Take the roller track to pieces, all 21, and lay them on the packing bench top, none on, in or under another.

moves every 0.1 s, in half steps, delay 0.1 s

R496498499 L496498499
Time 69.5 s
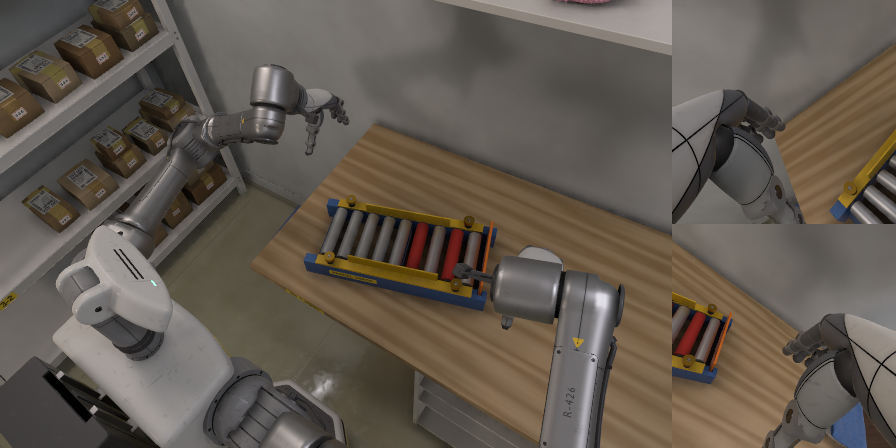C554 R555688340500600500560500580104t509490633i525612635m507613635r489613631e525668241 L472688449500600500440500420104t509510633i525388635m507387635r489387631e389690455

hold
R497498497e506508505 L497498500
Re512518508
Re514524511
Re516526512
R494500503500502500500t500503501i500498501m500497500r500497500e515518514
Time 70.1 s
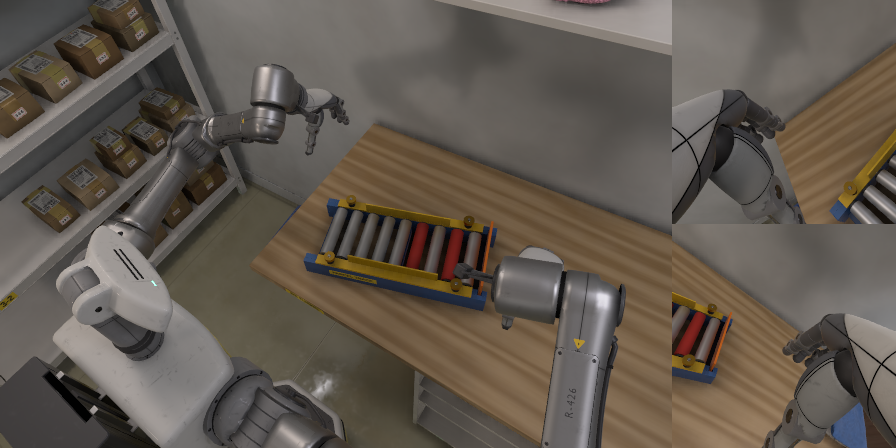C554 R556688340500600500560500580104t509490633i525612635m507613635r489613631e527672242 L472688450500600500440500420104t509510633i525388635m507387635r489387631e389690455

R495506514500508500500t501506501i500494501m500494500r500494500
R496514524499516499500t501509500i500491500m500491500r500491500e499468513
R500520533499522499500t502510500i500493499m500490500r500490500
R501524540501526499500t502509500i500496498m500490500r500490500
R501530548503530500500t502509500i500495499m500490500r500490500
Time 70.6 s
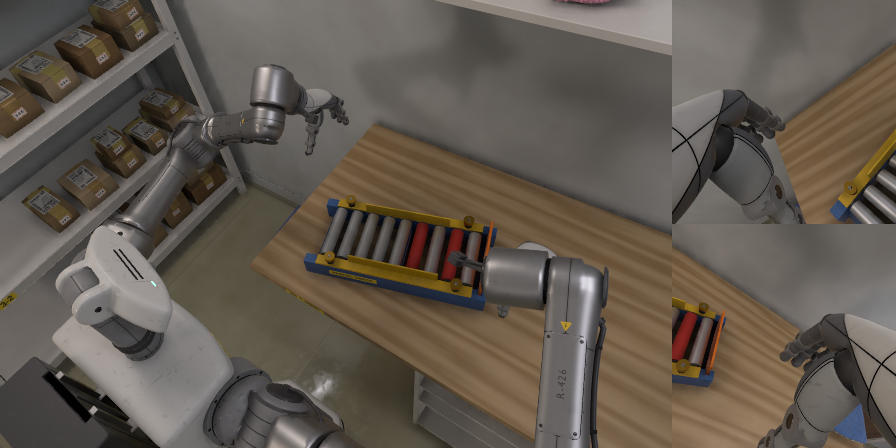C554 R556691345500600499568501573086t510500634i525601636m506603635r489603631e530670246 L472688450500600500440500420104t509510633i525388635m507387635r489387631e389690455

R502534554500534500500t502510500i500492500m500489500r500490500
R502532559499536499500t502510500i500490500m500489500r500490500
R502532562500538497500t502510500i500490500m500489500r500489500
R500534561500538497500t501509500i500490500m500495500r500495500
R499536559501536499500t500502500i500495500m500495500r500495500
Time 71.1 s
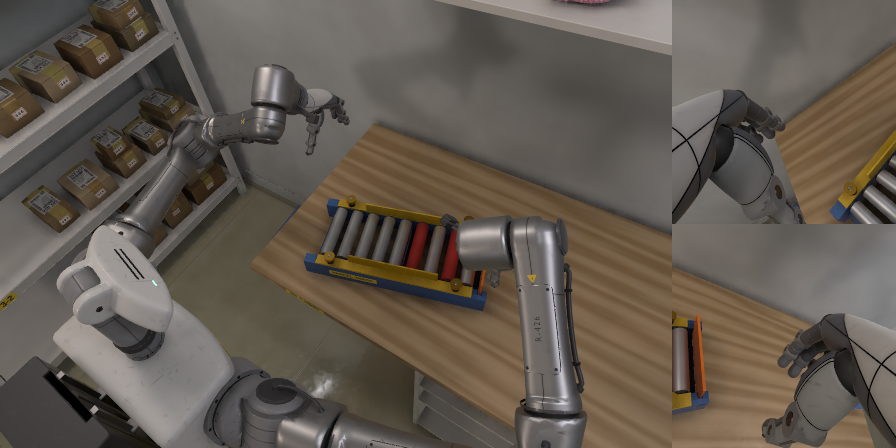C554 R557700360499600500587501549055t513516634i525589635m506585635r489586631e541681266 L472688450500600500440500420104t509510633i525388635m507387635r489387631e389690455

R502536559501536499500t500502500i500495500e517510584
R503538558499538499500t500506499i500496499e511492582
R505536559499538499500t502528493i499484497m500492498e507484580
R503538561501538499500t500500501i500499500m500499500e502486582
R503536561501538499500t498492501m500502500e498486584
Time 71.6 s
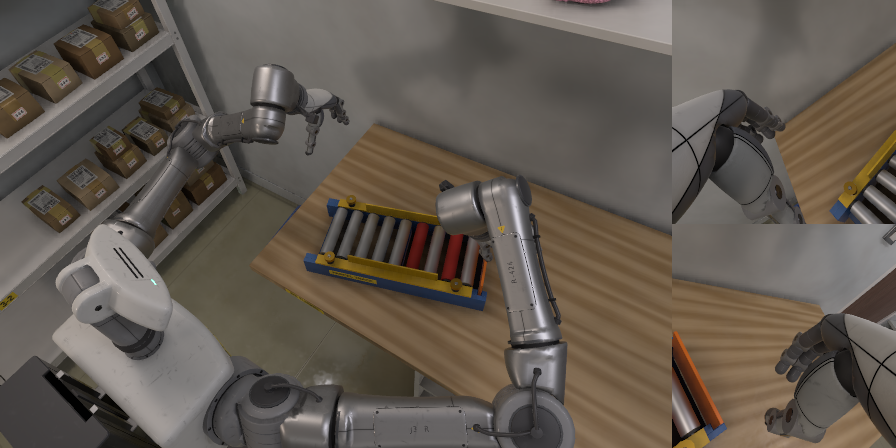C554 R559711377499600499599501513023t516535631i524573634m506576634r489581631e545681292 L472688450500600500440500420104t509510633i525388635m507387635r489387631e389690455

R504534559501536499500m500504501e494484588
R503532561500536497500t499495500e490484589
R503532561500536497500e486484591
R500536555500532500500e484486584
R497540544500528500500e482486571
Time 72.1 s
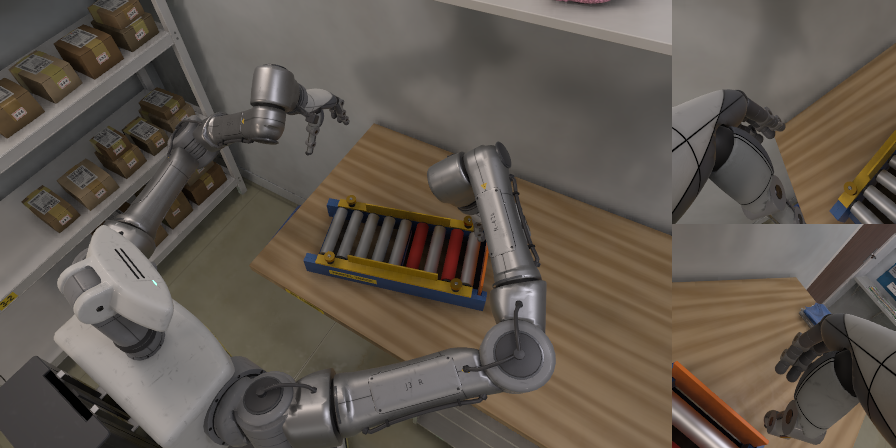C554 R561720392500600500598500482042t514522634i525580635m506580635r489581631e543677310 L472688450500600500440500420104t509510633i525388635m507387635r489387631e390690455

R497546527501518499500e486488547
R497552509e492498523
R499548499501502499500
R497536497
R496520499
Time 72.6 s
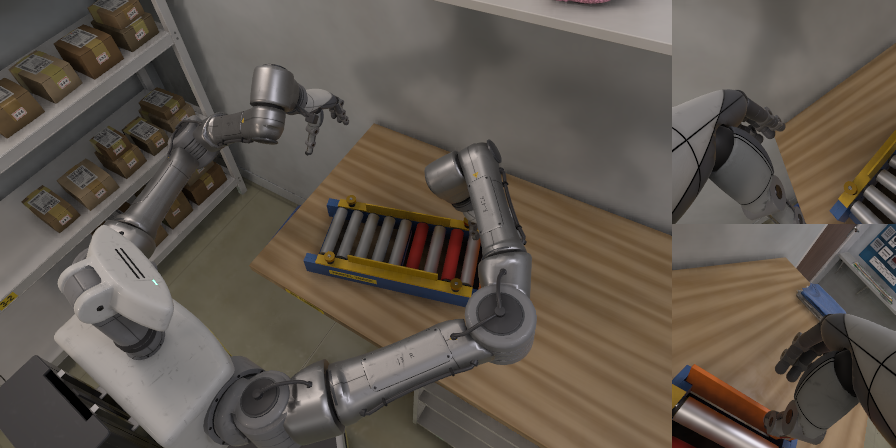C554 R561733398500600500595500468043t514521634i525580635m506580635r489581631e541675320 L472688450500600500440500420104t509510633i525388635m507387635r489387631e390690455

hold
hold
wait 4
R496496499
hold
hold
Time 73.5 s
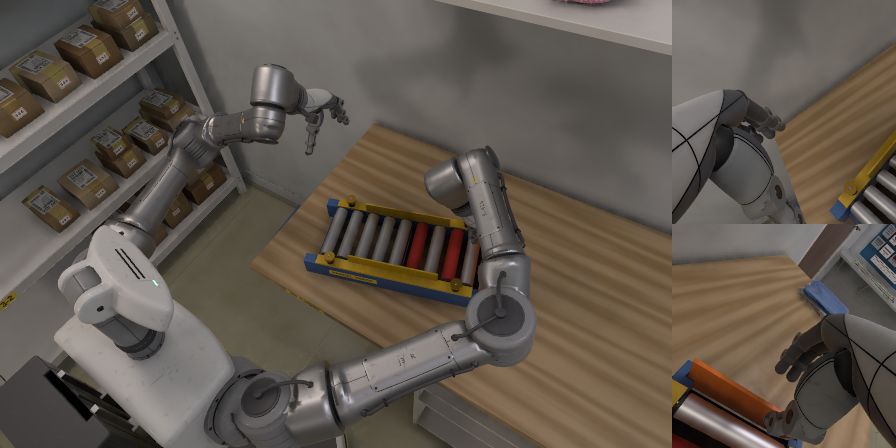C554 R561736398500600500595500468043t514521634i525580635m506580635r489581631e541677320 L472688450500600500440500420104t509510633i525388635m507387635r489387631e390690455

hold
R499508499
R500522500
R503536503
R503546506
R503554506
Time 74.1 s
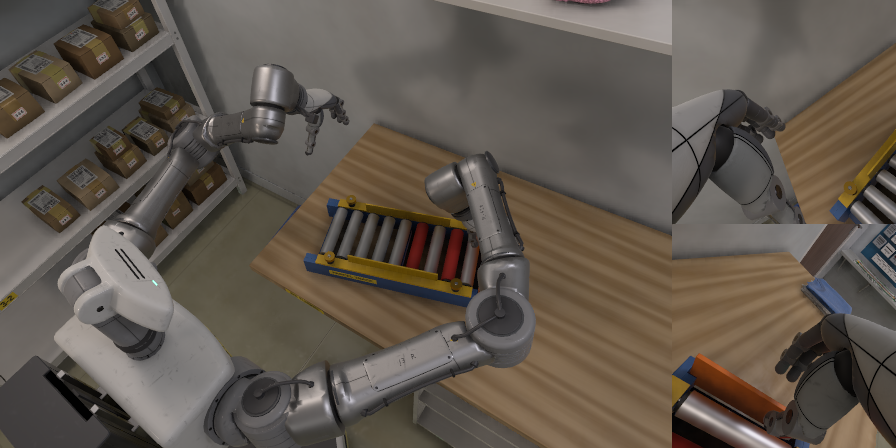C554 R562742399500600500595500468043t514521634i525580635m506580635r489581631e541679320 L472688450500600500440500420104t509510633i525388635m507387635r489387631e390690455

R502554504
R501540501
R500526500
R497510500
hold
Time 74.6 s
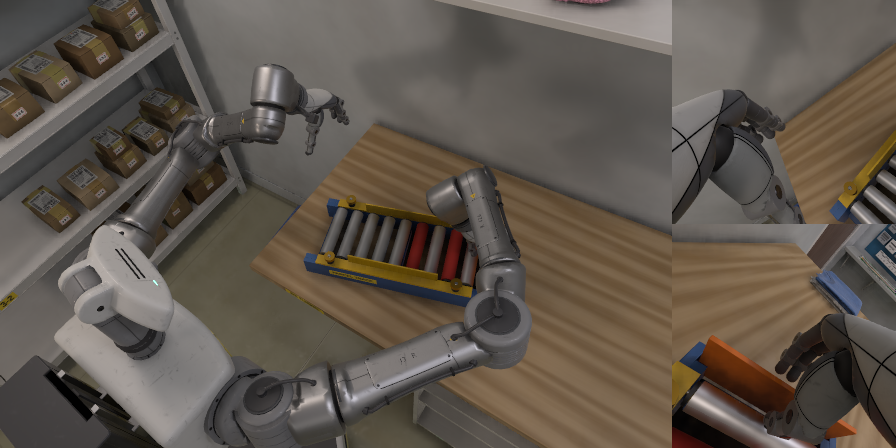C554 R563753400500600500595500468043t514521634i525580635m506580635r489581631e541685322 L472688450500600500440500420104t509510633i525388635m507387635r489387631e390690455

hold
R499498499500498500500
hold
hold
Rt500501500i500499500m500498500r500498500
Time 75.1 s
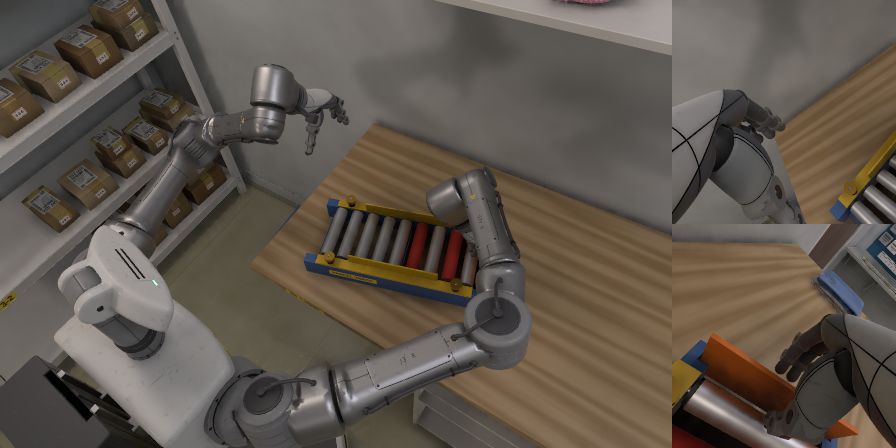C554 R563753400500600500595500469043t514521634i525580635m506580635r489581631e541685322 L472688450500600500440500420104t509510633i525388635m507387635r489387631e390690455

Rt501505500i500496500m500495500r500495500
Rm500495500r500495500
Ri500496500m500495500r500495500
Rt500503500i500496500m500495500r500495500
Rm500495500r500495500
Rt500503500i500496500m500495500r500495500
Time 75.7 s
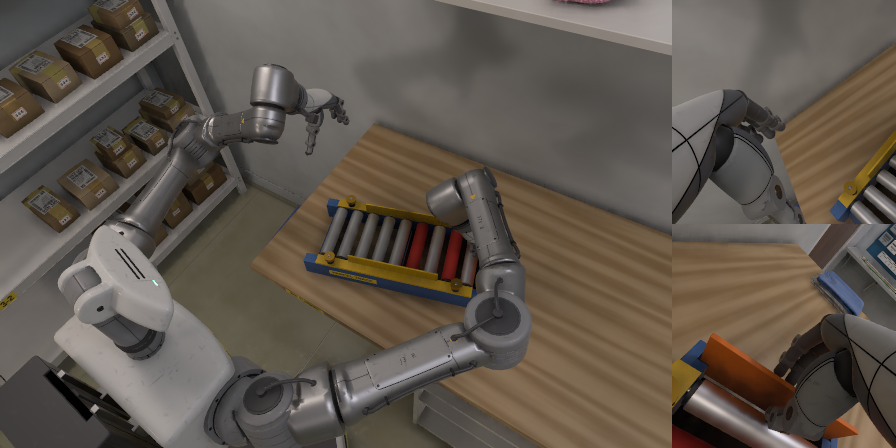C554 R563753400500600500595500469030t515527634i525574635m506572635r489573631e541685322 L472688450500600500440500420104t509510633i525388635m507387635r489387631e390690455

Rt500503500i500496500m500495500r500495500
Rt501503500m500495500r500495500
Rt501503500i500496500m500495500r500495500
Rt501504501m500495500r500495500
Ri500496501m500495500r500495500
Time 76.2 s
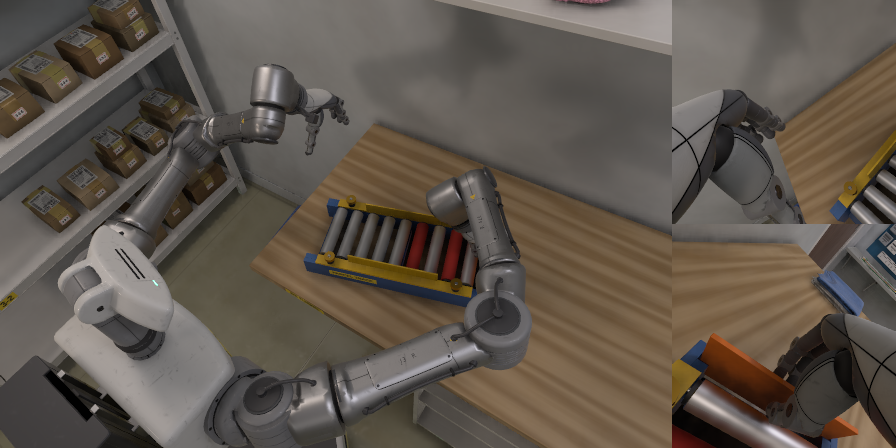C554 R563753400500600500595500469020t515531634i525569635m506565635r489566631e541685322 L472688450500600500440500420104t509510633i525388635m507387635r489387631e390690455

Rt501504500i500496500m500495500r500495500
Rt501506500i500495500m500495500r500495500
Rt501506500i500494500m500495500r500495500
Rt501505500i500495500m500499499
Rt500501500i500494500r500499500
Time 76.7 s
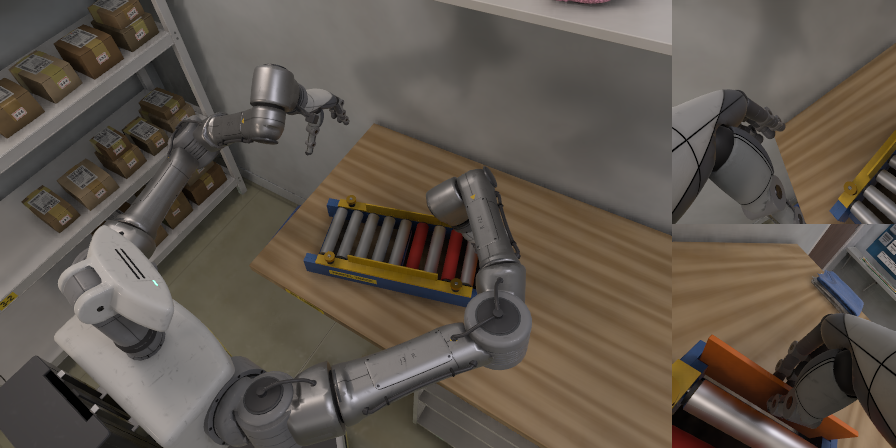C554 R563753400500600500595500469005t516538635i525561636m507558636r489558632e541685322 L472688450500600500440500420104t509510633i525388635m507387635r489387631e390690455

Rt501509497i499496498m500496498r500497499
Rt503524491i498489495m499491497r500495498
Rt505537482i497482490m499487494r500493497
Rt505540478i496480490m499486493r500492496
Rt505540478
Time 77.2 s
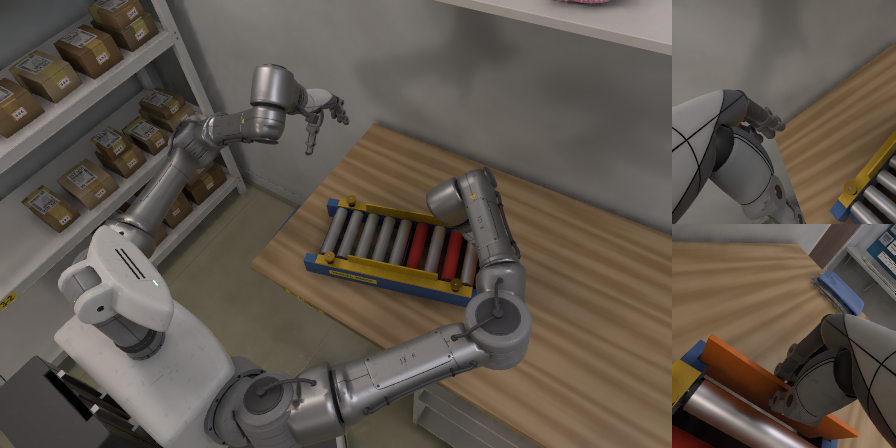C554 R563753400500600500595500469000t517540634i524557635m506557636r489557632e541685322 L472688450500600500440500420104t509510633i525388635m507387635r489387631e390690455

Rt505540479
Rt505539479
Rt505540479
Rt505540478
R496492502t505540478
R496488502t505540478
R496482499t505540479
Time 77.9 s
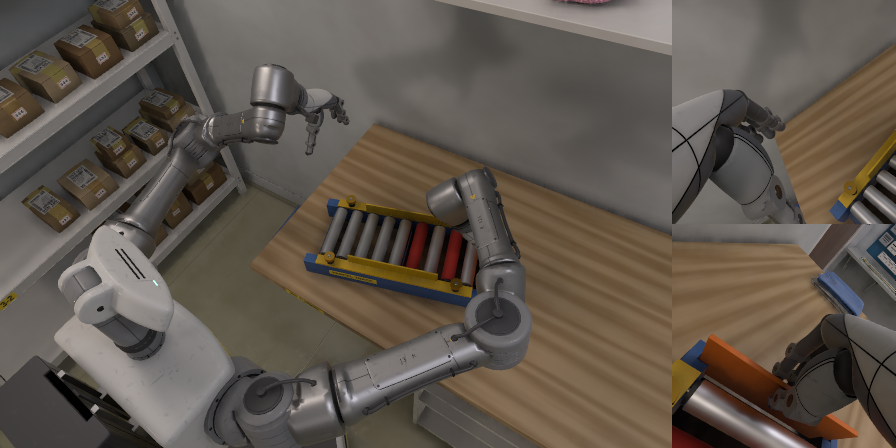C554 R563753400500600500595500469000t517541634i527556635m506557636r488557632e541685322 L472688450500600500440500420104t509510633i525388635m507387635r489387631e390690455

R496476499t505540479
R496474499t505540479
R497474500t505540479
R499474499t505540479
R499470499t505540479
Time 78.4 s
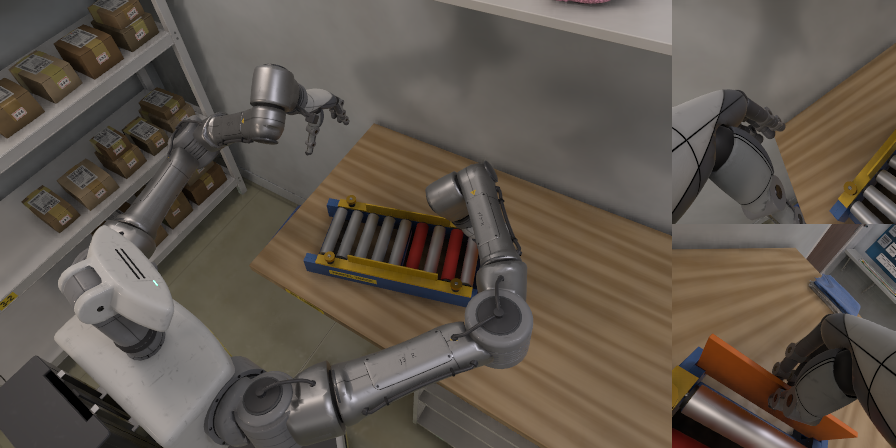C554 R562748400500600500595500469000t517541634i527556635m506557636r488557632e541683322 L472688450500600500440500420104t509510633i525388635m507387635r489387631e390690455

R497462497t505540479
R496458499t505540479i494480490
R496464499t505540479
R499476499t505540478i495479489
Rt504539479r501495498
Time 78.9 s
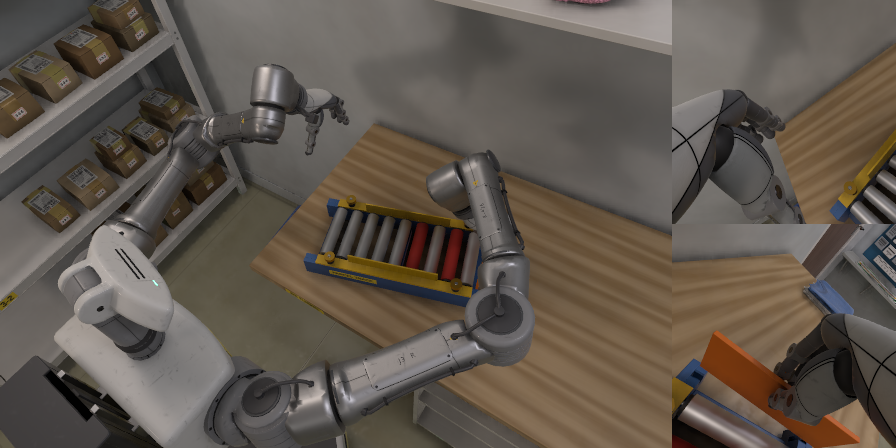C554 R562740400500600500595500469000t517541634i525558635m506556635r488555631e541678321 L472688450500600500440500420104t509510633i525388635m507387635r489387631e390690455

R497494500t504539479
Rt504539479
Rt504539479
Rt504539479
R498496493501504501500t504539479
R501496484503508503500t504539479
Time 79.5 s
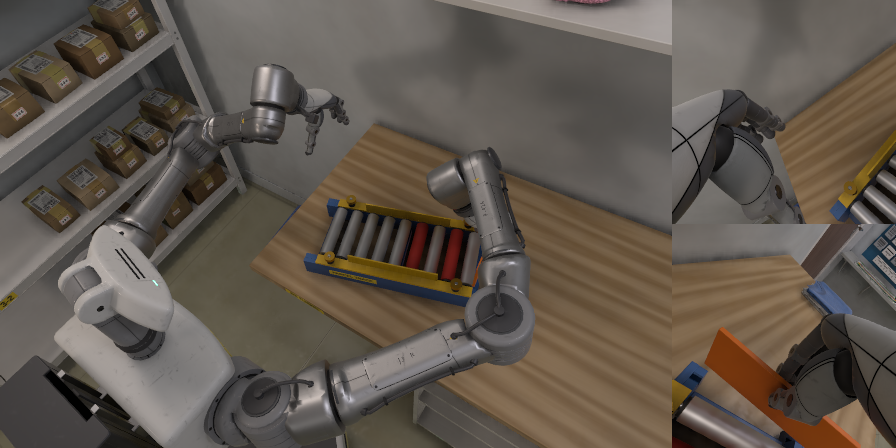C554 R562738400500600500595500469000t517541634i523558635m505556635r489554631e541678321 L472688450500600500440500420104t509510633i525388635m507387635r489387631e390690455

R506494473504516504500t503539479
R512490461504522507500t503539479
R514488450506528511500t503539479
R515488443507532513500t503539479
R515488440507534513500t503539479r499497499
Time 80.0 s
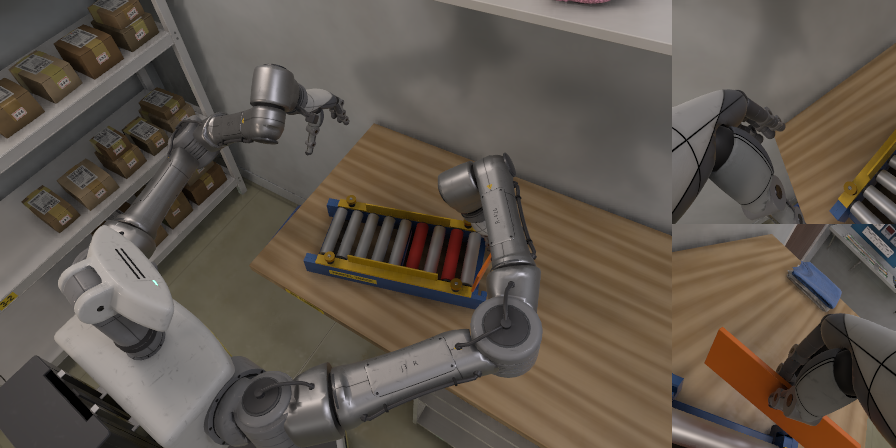C554 R565737392495600504589507454000t517541634i523558635m505556635r489554631e542678315 L472688450500600500440500420104t509510633i525388635m507387635r489387631e390690455

R514486442507534513500t503539479e506494462
R511490445509532511500t503539479e505486463
R506492447510532510500t503539479r500496498
R494498453513532507500t502539479
R486502457516532504500t502539479r501496498
